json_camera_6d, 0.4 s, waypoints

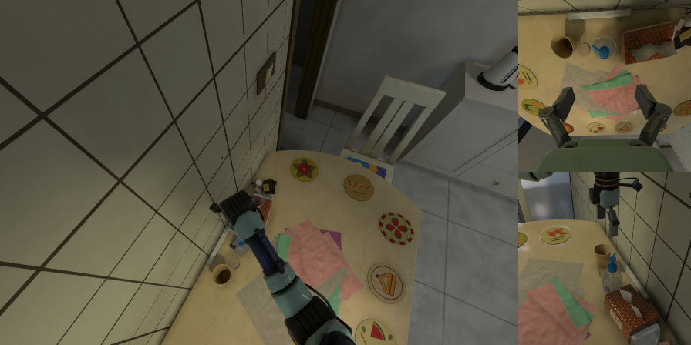R -53 204 738, 0 50 87, 43 -78 45, 96. Base. Camera 1040, 0 -50 -86
{"arm": {"position": [-0.053, 0.204, 0.738], "rotation": [-0.901, -0.376, 0.215, 0.433, -0.780, 0.451], "gripper": 0.096}, "base": [0.000, 0.000, 0.000]}

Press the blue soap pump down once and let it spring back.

{"done": true}
